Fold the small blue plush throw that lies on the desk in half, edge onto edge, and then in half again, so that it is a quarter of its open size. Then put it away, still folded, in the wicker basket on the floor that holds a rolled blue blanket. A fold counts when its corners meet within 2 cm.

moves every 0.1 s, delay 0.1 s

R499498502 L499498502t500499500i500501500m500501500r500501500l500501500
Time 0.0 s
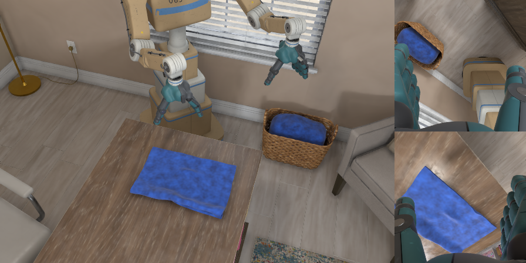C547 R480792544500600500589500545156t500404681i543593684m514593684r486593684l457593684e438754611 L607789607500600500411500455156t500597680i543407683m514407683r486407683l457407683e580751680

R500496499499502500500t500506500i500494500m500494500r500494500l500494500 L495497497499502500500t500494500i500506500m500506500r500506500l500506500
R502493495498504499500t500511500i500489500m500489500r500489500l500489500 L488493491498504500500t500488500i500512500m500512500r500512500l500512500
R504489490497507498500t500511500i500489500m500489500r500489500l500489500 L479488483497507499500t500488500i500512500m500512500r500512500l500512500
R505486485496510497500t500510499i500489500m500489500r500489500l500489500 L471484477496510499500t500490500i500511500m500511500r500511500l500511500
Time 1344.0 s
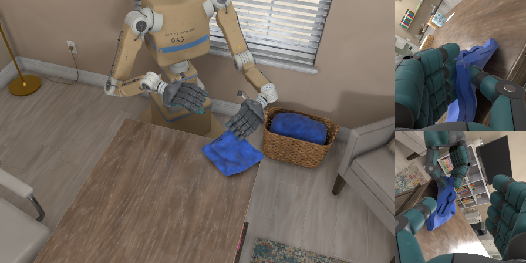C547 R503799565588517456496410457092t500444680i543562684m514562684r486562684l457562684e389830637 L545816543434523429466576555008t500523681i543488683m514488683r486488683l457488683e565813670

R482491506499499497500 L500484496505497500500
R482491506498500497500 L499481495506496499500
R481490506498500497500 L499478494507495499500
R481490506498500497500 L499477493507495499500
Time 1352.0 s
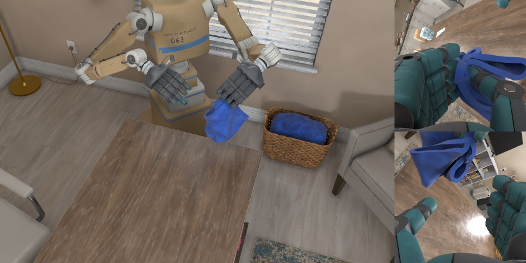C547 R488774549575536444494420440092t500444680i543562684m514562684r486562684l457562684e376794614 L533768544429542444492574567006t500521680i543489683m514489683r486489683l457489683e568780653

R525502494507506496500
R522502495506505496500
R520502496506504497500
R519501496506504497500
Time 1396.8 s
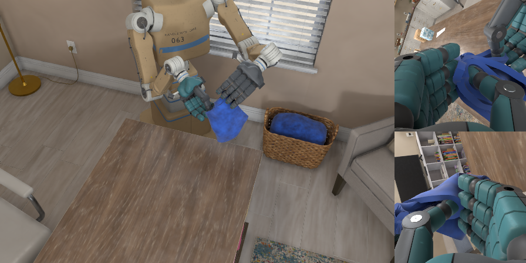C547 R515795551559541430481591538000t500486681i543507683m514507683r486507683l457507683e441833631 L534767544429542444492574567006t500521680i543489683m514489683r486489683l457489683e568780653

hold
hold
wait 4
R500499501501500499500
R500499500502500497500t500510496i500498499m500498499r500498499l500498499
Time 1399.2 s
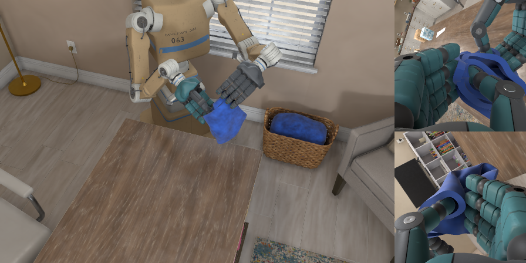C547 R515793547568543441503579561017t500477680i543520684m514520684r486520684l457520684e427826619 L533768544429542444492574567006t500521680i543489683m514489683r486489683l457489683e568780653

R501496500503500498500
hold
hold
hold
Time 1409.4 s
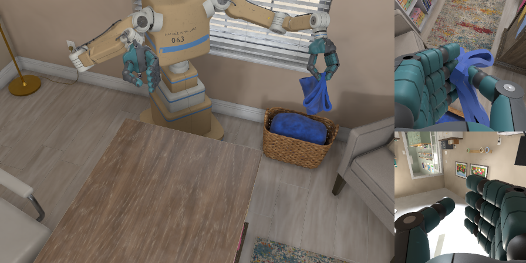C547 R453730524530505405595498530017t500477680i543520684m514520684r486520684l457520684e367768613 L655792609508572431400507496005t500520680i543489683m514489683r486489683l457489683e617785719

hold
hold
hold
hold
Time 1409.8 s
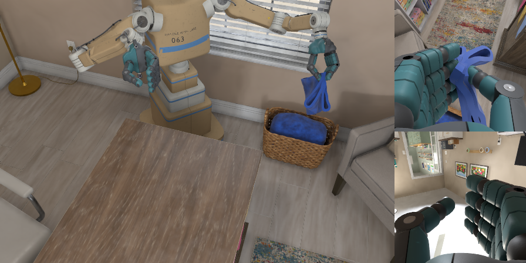C547 R453730524530505405595498530017t500477680i543520684m514520684r486520684l457520684e367768613 L655792609508572431400507496005t500520680i543489683m514489683r486489683l457489683e617785719

hold
hold
hold
hold
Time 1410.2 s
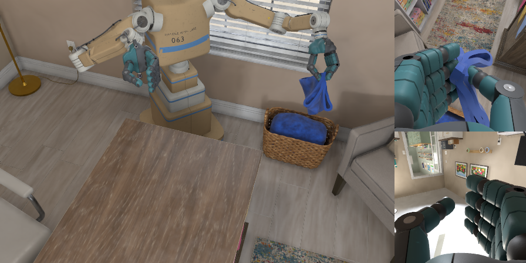C547 R453730524530505405595498530017t500477680i543520684m514520684r486520684l457520684e367768613 L655792609508572431400507496005t500520680i543489683m514489683r486489683l457489683e617785719

hold
hold
hold
hold
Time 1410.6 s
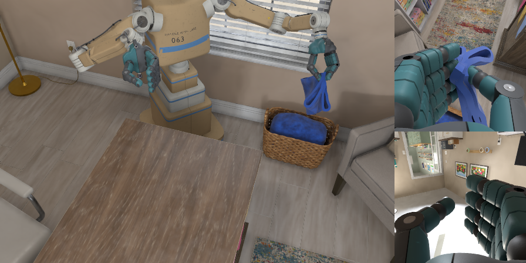C547 R453730524530505405595498530017t500477680i543520684m514520684r486520684l457520684e367768613 L655792609508572431400507496005t500520680i543489683m514489683r486489683l457489683e617785719

hold
hold
hold
hold
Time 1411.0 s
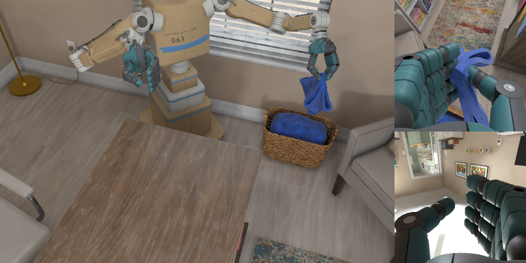C547 R453730524530505405595498530017t500477680i543520684m514520684r486520684l457520684e367768613 L655792609508572431400507496005t500520680i543489683m514489683r486489683l457489683e617785719

hold
hold
hold
hold
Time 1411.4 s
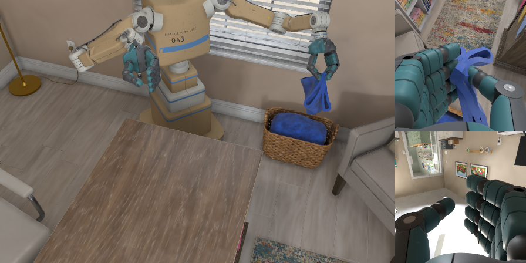C547 R453730524530505405595498530017t500477680i543520684m514520684r486520684l457520684e367768613 L655792609508572431400507496005t500520680i543489683m514489683r486489683l457489683e617785719

hold
hold
hold
R498501501 L500501501
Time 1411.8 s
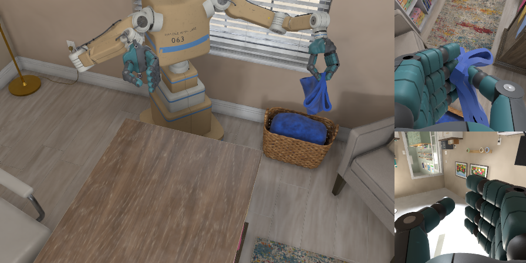C547 R453730524530505405595498530017t500477680i543520684m514520684r486520684l457520684e367768613 L655792609508572431400507496005t500520680i543489683m514489683r486489683l457489683e617785719

R498506501e506515495 L500506501e499508493
R498512501e505519495 L499512501e500514493
R498517500e504521496 L499516501e501519493
R498520501500500500500e502522496 L499519501e501521494
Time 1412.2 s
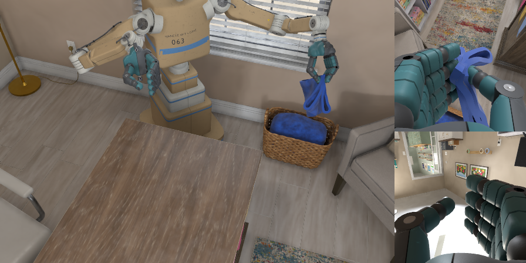C547 R453735524530505405595498530017t500477680i543520684m514520684r486520684l457520684e366772613 L655798609508572431400507495005t500520680i543489683m514489683r486489683l457489683e617790719

R498524501e501523498 L499524501500500501500e501524495
R498524501e500523498 L499524501e501524495
R498521502e501521498 L500521501e501523495
R498519502e501519497 L500519502e502522495
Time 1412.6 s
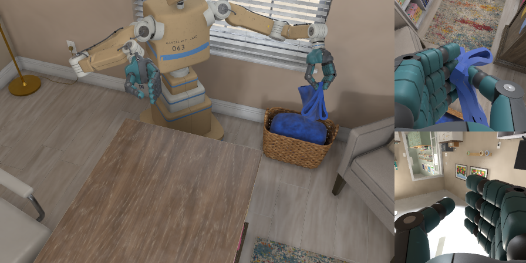C547 R454746524530505405595498530017t500477680i543520684m514520684r486520684l457520684e364778614 L655809609507573432400506496005t500520680i543489683m514489683r486489683l457489683e618800720

R497521501e500518498 L499520502e502523496
R497522501e499517499 L499521501e502524495
R497520501e499514500 L500520501e502523495
R497519502e498511501 L500519501e502522495
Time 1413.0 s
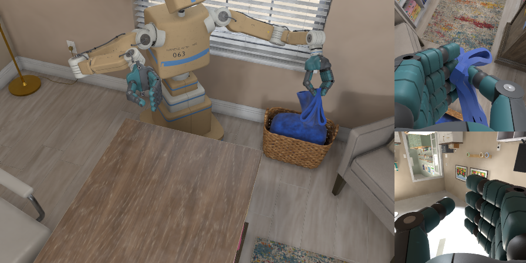C547 R454756523530505405595498530017t500477680i543520684m514520684r486520684l457520684e362781616 L655819609507573432400506496005t500520680i543489683m514489683r486489683l457489683e620809721

R496520502e498508502 L499520501e502522495
R495518502e497503504 L499519501e502521495
R494515502500501500500e498497506 L499515501e502519495
R496518502e500496506 L499516502e503520496
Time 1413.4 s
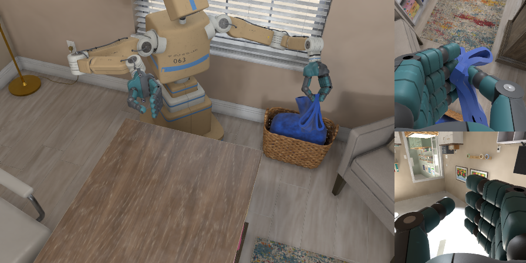C547 R453765523529505404596498529017t500477680i543520684m514520684r486520684l457520684e359777620 L655827609507573432400506496005t500520680i543489683m514489683r486489683l457489683e621817722

R499525501501500501500e502502504 L499519502e503522496
R501531498502499501500e503512499 L500520501e503522496
R500533496503500501500e503522494 L499519500e503521496
R500537494503500501500e503539487 L499520501e503521497
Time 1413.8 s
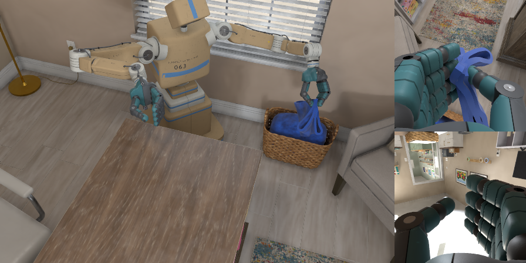C547 R455778521529508405596498529017t500477680i543520684m514520684r486520684l457520684e361779621 L655837609507573432400506496005t500520680i543489683m514489683r486489683l457489683e623824724

R500537494503500502500e503539487 L499520502e503521498
R499536494e504525492 L499517502e504519498
R499529497502500501500e506504500 L499513502e504517498
R498522499502500501500e506499501 L500509502e504514497
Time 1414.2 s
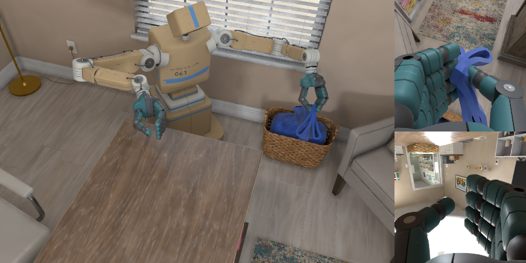C547 R457795518529512405596499529017t500477680i543520684m514520684r486520684l457520684e363787618 L655846609507573432400506496005t500520680i543489683m514489683r486489683l457489683e626831726

R497512500e503504499 L499504502e502510496
Re500505498 L499499502
hold
hold
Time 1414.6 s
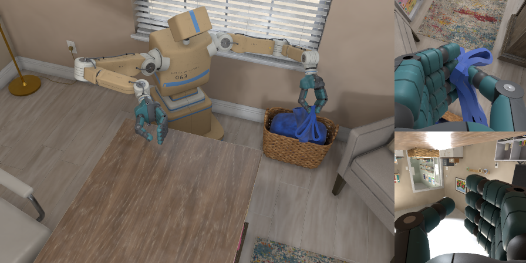C547 R458798517529513405596499529017t500477680i543520684m514520684r486520684l457520684e364787618 L655846609507572431400506496005t500520680i543489683m514489683r486489683l457489683e626831727

L499500501
hold
hold
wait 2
R494497504e498510496 L499499501
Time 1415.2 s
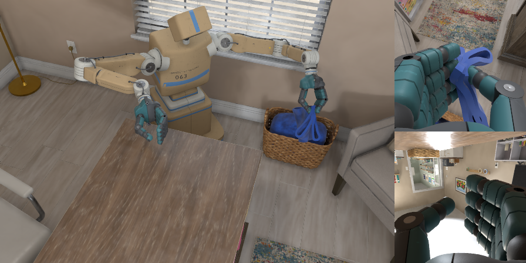C547 R458798517529513405596499529017t500477680i543520684m514520684r486520684l457520684e364787618 L655847609507572431400506496005t500520680i543489683m514489683r486489683l457489683e626832727

R494494504e496520493
R494492504e496526490 L500499502e497505494
R494490503e498528489 L500500502e496505494
R494487503e499528488 Le496505494
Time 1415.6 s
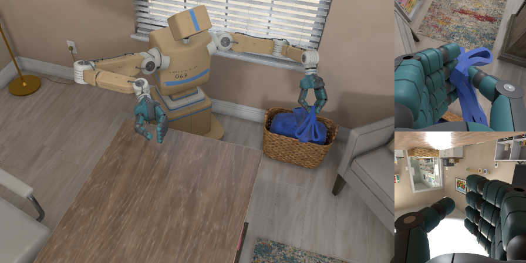C547 R457795517529513405596499529017t500477680i543520684m514520684r486520684l457520684e363793615 L655847609507572431400506496005t500520680i543489683m514489683r486489683l457489683e625831727

R495487503e502528487 Le495504493
R495484503e504528487 Le494503493
R496483502e506527487 L499500501e493503493
R497481502e508523488 Le492502493
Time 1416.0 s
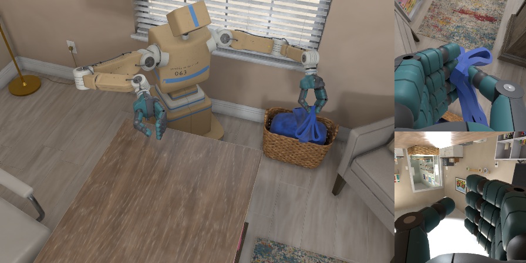C547 R457789518529513405596499529017t500477680i543520684m514520684r486520684l457520684e363799612 L655847609507572431400506496005t500520680i543489683m514489683r486489683l457489683e623830727

R497481502e510520488 L499500501500499500500e492502493
R497478502e511516489 L500498501e491500493
R497478502e512513490 Le491499493
R498478501e513511491 Le491499492
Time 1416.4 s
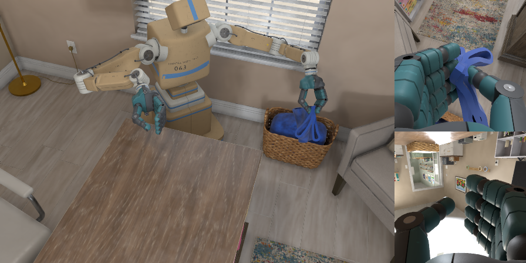C547 R457780518529513405596499529017t500477680i543520684m514520684r486520684l457520684e366800610 L655847609508572431400506495005t500520680i543489683m514489683r486489683l457489683e620828727

R498478501e513509491 Le491498492
R498479501e513506493 Le491497493
R498479501e513504494 Le490496493
R498479501e514503494 Le490495492
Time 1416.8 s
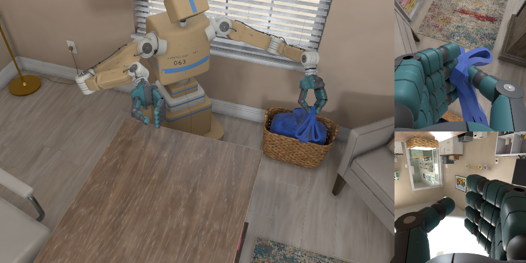C547 R457771518529513405596499530017t500477680i543520684m514520684r486520684l457520684e369799608 L655847609507572431400506495005t500520680i543489683m514489683r486489683l457489683e617826726

R498479501e514501494 Le490494492
R499479501e513500495 Le490494492
R499480501e513499496 Le490493493
R498482501500500500500e512498497 L500498502e490492493
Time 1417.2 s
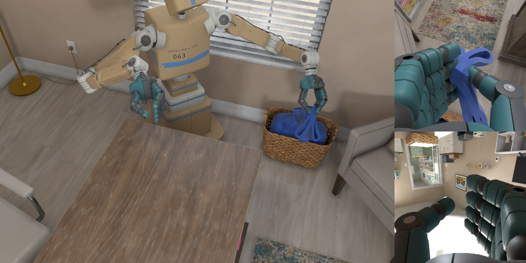C547 R457762518529513405596499530017t500477680i543520684m514520684r486520684l457520684e372795608 L655847609508572431400506495005t500520680i543489683m514489683r486489683l457489683e613822726

R498483501e512498498 Le490491492
R498485501e512499498 L499497501e491492492
R498487501e511500497 L499497501e493494493
R498490501e510501497 Le495496493
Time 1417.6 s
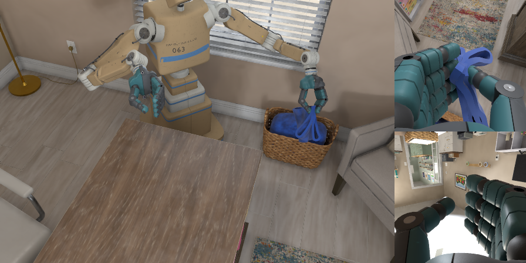C547 R457756518529513405596499530017t500477680i543520684m514520684r486520684l457520684e374791608 L655847609507572431400506495005t500520680i543489683m514489683r486489683l457489683e610818725

R499491501e508502497
R499492501
L499496501
L499497501
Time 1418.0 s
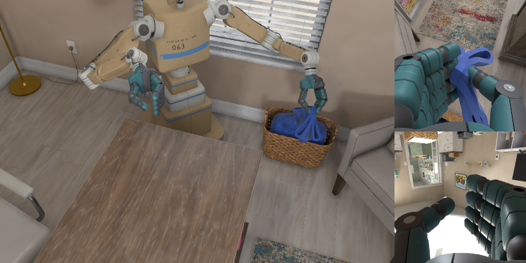C547 R457753517529513405596499530017t500477680i543520684m514520684r486520684l457520684e375790608 L655847609508572431400506495005t500520680i543489683m514489683r486489683l457489683e609817725

R498497501500500500500
hold
hold
hold
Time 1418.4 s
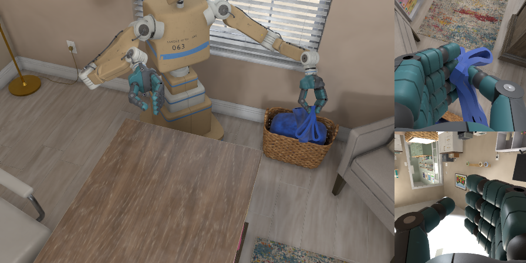C547 R457753517529514405596500530017t500477680i543520684m514520684r486520684l457520684e375790608 L655847609508572431400506495005t500520680i543489683m514489683r486489683l457489683e609817725

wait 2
L506500509500498499500
L513502517501496499500
L517504522501494499500
L519505522501493498500
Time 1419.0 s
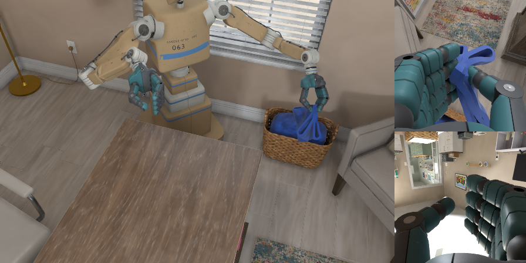C547 R457753517529514405596500530017t500477680i543520684m514520684r486520684l457520684e375790608 L660849615512573433401507490005t500520680i543489683m514489683r486489683l457489683e610816730

L519506523501493498500
L519505523501494498500
L518505523501494498500
L519505523501493498500
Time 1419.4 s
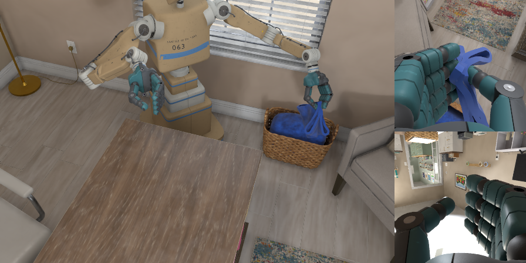C547 R457753517529514405596500530017t500477680i543520684m514520684r486520684l457520684e375790608 L669852624520573435402510481005t500519679i543489683m514489683r486489683l457489683e611815737

L518506523502493498500
L519505523502493498500
L519506523502493499500
L518507522501493499500
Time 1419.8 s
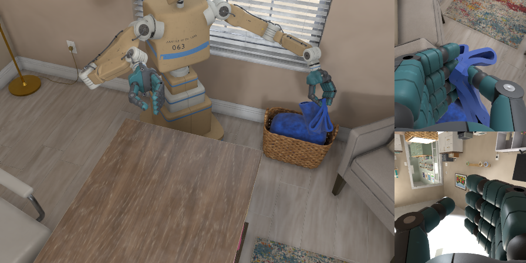C547 R457753517529514405596500530017t500477680i543520684m514520684r486520684l457520684e375790608 L678856634528574440405513472005t500519679i543489683m514489683r486489683l457489683e611813742

L518508522502493498500
L518508522502494498500
L518508522502494499500
L517509522503494499500
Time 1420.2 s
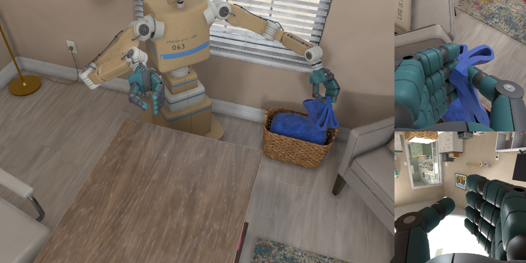C547 R457753517529514405596500530017t500477680i543520684m514520684r486520684l457520684e375790608 L686860643535575444408515464004t500519679i543489683m514489683r486489683l457489683e611812745

L516509522503494498500
L515509523503494498500
L514510524503494499500
L513510524503494499500
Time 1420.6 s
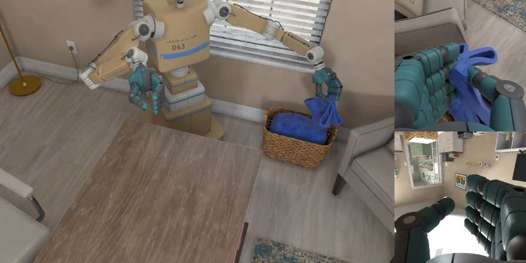C547 R457753517529514405596500530017t500477680i543520684m514520684r486520684l457520684e375790608 L694866653541577451412519457004t500519679i543489683m514489683r486489683l457489683e611812748

L512510526503495499500
L510509526503496499500
L509509526503496499500
L508509526503496499500
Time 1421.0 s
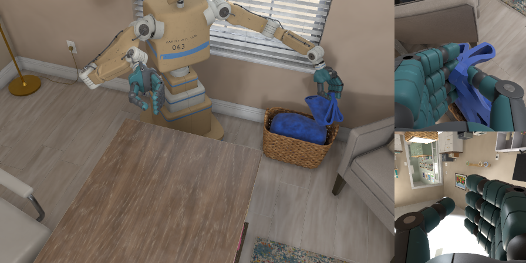C547 R457753517529514405596500530017t500477680i543520684m514520684r486520684l457520684e375790608 L699871664544579457415522452004t500519679i543489683m514489683r486489683l457489683e610812751

L507507524503497499500
L505505520502497500500
L502502512501498500500
hold
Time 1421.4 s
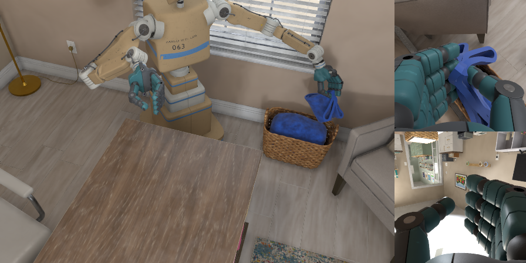C547 R457753517529514405596500530017t500477680i543520684m514520684r486520684l457520684e375790608 L702875673546580461417523450004t500519679i543489683m514489683r486489683l457489683e610811754

hold
L499497500
hold
hold
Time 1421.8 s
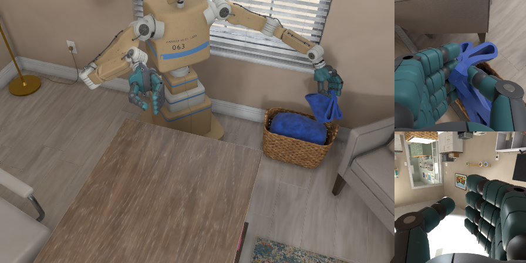C547 R457753517529514405596500530017t500477680i543520684m514520684r486520684l457520684e375790608 L702875673546580461417524450004t500519679i543489683m514489683r486489683l457489683e610811754

hold
hold
hold
hold
